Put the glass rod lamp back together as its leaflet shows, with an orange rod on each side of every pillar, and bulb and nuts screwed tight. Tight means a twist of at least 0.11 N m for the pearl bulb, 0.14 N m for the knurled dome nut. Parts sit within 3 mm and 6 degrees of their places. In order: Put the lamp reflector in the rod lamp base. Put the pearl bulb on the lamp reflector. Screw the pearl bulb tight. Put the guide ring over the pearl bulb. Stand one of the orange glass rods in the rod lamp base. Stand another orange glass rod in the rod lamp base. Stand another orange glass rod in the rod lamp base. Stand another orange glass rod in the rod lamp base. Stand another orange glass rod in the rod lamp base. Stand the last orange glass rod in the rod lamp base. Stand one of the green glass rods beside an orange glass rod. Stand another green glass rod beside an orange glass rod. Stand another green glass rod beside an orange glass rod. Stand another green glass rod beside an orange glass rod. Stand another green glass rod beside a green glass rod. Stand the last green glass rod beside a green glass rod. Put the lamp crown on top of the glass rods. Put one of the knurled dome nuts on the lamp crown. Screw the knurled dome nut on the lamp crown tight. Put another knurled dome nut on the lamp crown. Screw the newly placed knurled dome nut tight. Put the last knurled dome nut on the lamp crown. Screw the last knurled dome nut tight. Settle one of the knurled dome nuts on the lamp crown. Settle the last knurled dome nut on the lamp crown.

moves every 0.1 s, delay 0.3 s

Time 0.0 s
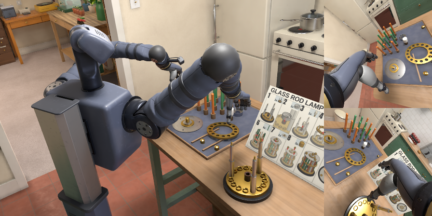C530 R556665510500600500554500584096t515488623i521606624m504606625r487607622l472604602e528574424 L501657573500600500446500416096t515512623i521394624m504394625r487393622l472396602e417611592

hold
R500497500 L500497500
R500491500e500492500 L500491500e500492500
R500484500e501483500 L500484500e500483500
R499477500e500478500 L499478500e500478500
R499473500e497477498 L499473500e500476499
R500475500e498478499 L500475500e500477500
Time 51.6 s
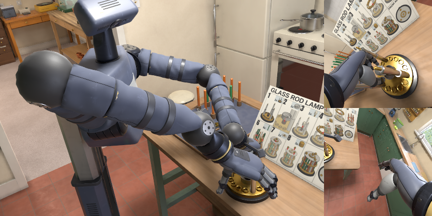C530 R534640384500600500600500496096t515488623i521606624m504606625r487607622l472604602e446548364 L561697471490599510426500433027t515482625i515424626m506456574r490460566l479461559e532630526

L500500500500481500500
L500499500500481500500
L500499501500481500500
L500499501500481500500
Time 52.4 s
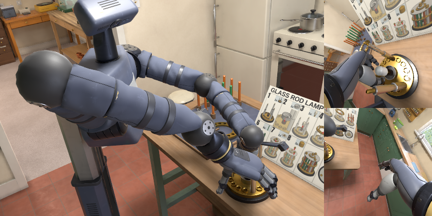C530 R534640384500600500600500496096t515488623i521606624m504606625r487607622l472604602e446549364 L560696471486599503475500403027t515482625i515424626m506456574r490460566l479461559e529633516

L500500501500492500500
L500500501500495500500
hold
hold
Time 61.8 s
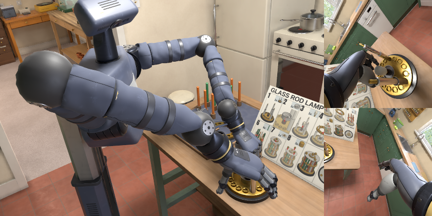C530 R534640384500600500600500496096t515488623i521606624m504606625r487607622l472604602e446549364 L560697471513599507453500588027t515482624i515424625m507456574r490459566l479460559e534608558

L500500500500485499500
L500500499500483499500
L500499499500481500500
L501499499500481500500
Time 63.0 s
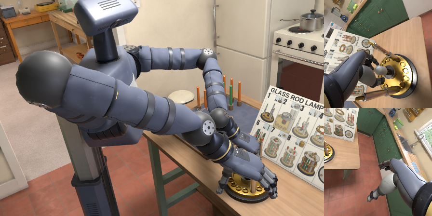C530 R534640384500600500600500496096t515488623i521606624m504606625r487607622l472604602e446549364 L561697471505599513405500532027t515482624i515424625m507456574r490460566l479461560e534620549

L500500500500482500500
L500500500500482500500
L500499500500481500500
L500499500500481500500
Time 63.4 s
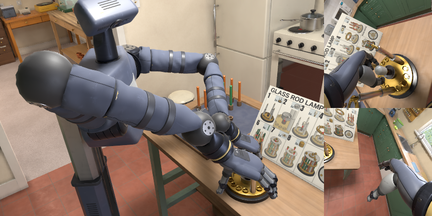C530 R534640384500600500600500496096t515488623i521606624m504606625r487607622l472604602e446549364 L561697471500599514400500504027t515482624i515424625m507456574r490460566l479461560e535623542

L501500500501481500500
L501501500501482500500
L501500500500482500500
L500500500500481500500
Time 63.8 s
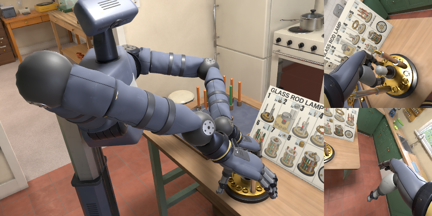C530 R534640384500600500600500496096t515488623i521606624m504606625r487607622l472604602e446549364 L561697471496599514403500475027t515482624i515424625m507456574r490460566l479461560e534626536

L500499500500481500500
L500500500501481500500
L501500501500481500500
L501501501500482500500
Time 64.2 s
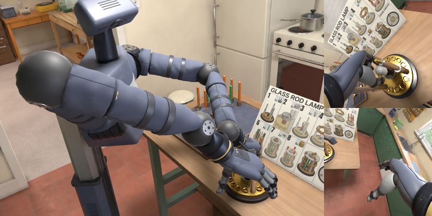C530 R534640384500600500600500496096t515488623i521606624m504606625r487607622l472604602e446549364 L561697471492599512414500449027t515482624i515424625m507456574r490460566l479461560e533629530

L501500501500482500500
L500500501500481500500
L500500501500481500500
L500499500501482500500e498498487
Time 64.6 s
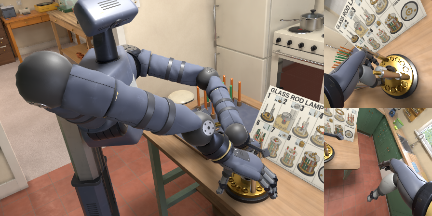C530 R534640384500600500600500496096t515488623i521606624m504606625r487607622l472604602e446549364 L561697471489599510432500427027t515482624i515424625m507456574r490460566l479461560e532631524

L501499500501482500500
L501499501500482500500
L500500501500484500500
L500500501500487500500
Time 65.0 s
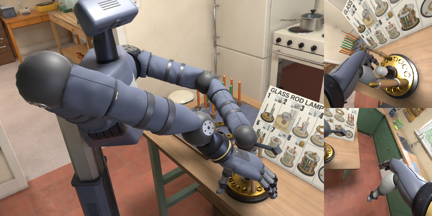C530 R534640384500600500600500496096t515488623i521606624m504606625r487607622l472604602e445549364 L561697471487599507455500411027t515482624i515424625m507456574r490460566l479461560e531632519

L500500501500490500500
L499500500500493500500
L499500500
hold
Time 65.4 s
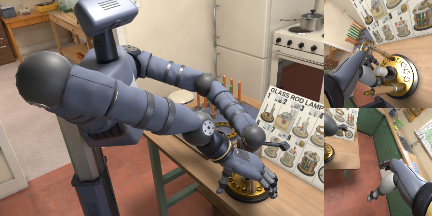C530 R534640384500600500600500496096t515488623i521606624m504606625r487607622l472604602e445549364 L561697471486599504473500404027t515482624i515424625m507456574r490460566l479461560e530633516

hold
Lt500495500i500505500
hold
L500500500t500495500
Lt500496500i500505500
Lt500496500
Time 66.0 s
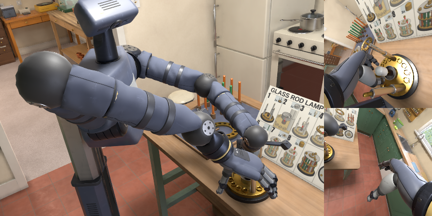C530 R534640384500600500600500496096t515488623i521606624m504606625r487607622l472604602e445549364 L561697471485599503478500403024t515480624i515427625m507456574r490460566l479461560e529633515

Lt500496500i500505500
Lt500501500i500505500
Lt500499500i500501500
Lt500494499i500504499l500500499
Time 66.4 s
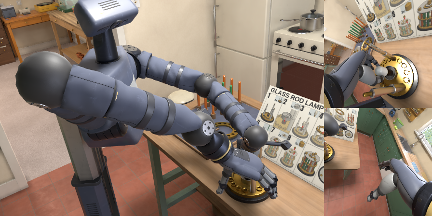C530 R534640384500600500600500496096t515488623i521606624m504606625r487607622l472604602e445549364 L561697471485599503477500403017t515476625i515433626m507456574r490460566l479461560e529633515

Lt501488498i501508498m500500497r500500497l501500498
Lt501486497i501511497l501500497
Lm500500497r500500497
Lt501487497i501512497m500500497r500500497l501500497
Li502512497m500500497r500500497
Lm500500497l501500498
